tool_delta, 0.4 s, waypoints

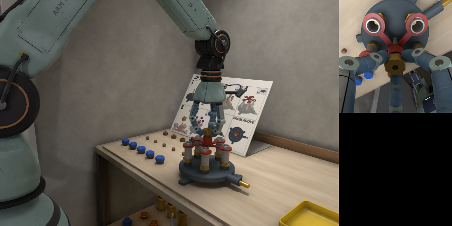R 117 227 739, -1 100 -1, -44 -1 -90, 24, tips 0 -20 146, 18 8 146, -18 11 146. Camera 379, 0 23 97, 100 0 0

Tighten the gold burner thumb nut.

R499501500500500535485t500515494i478495489m519488489
